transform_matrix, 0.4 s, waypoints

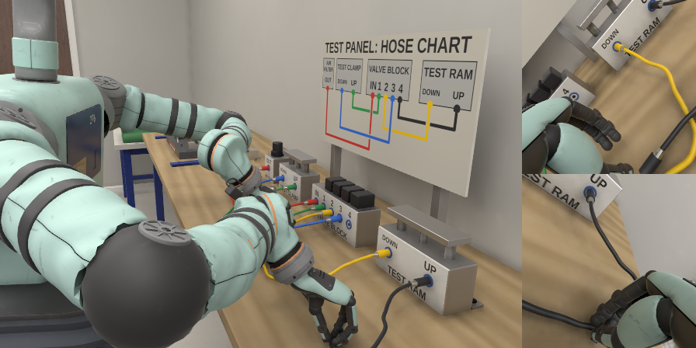R 484 -210 13, 4 -2 -100, 94 -34 4, 0, tips 12 33 104, 21 43 105, 5 46 106. L 428 38 59, 0 0 -100, -97 -23 0, 25, tips 13 -21 104, 20 -58 106, 5 -58 106. Base. Camera 334 -733 411, 8 96 -27, 100 -9 0
right matrix: 0.338 0.940 0.040 0.484 0.941 -0.338 -0.016 -0.210 -0.001 0.043 -0.999 0.013; gripper: 0.000; thumb: 0.012 0.033 0.104; index: 0.021 0.043 0.105; middle: 0.005 0.046 0.106
left matrix: 0.225 -0.974 0.001 0.428 -0.974 -0.225 0.005 0.038 -0.004 -0.002 -1.000 0.059; gripper: 0.025; thumb: 0.013 -0.021 0.104; index: 0.020 -0.058 0.106; middle: 0.005 -0.058 0.106
base: 0.000 0.000 0.000

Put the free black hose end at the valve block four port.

right matrix: 0.339 0.940 0.040 0.484 0.941 -0.338 -0.015 -0.211 -0.001 0.043 -0.999 0.012; thumb: 0.015 0.052 0.097; index: 0.018 0.034 0.101; middle: 0.004 0.037 0.101
left matrix: 0.294 -0.956 -0.001 0.438 -0.956 -0.294 0.006 0.010 -0.006 0.000 -1.000 0.023
